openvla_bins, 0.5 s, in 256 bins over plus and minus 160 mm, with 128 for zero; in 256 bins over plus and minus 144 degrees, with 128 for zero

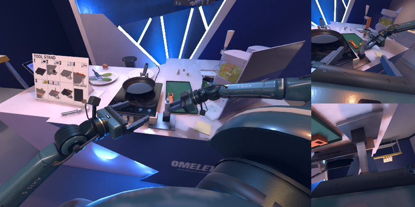R 75 21 588, -81 34 47, -17 63 -75, 23. L -77 29 437, 68 -31 67, 72 45 -53, 110. Base. Head -34 40. Camera 493, 0 -77 -64

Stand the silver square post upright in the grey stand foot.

128 119 121 128 128 128 0 128 128 128 128 128 128 255 128 128 128 128 128
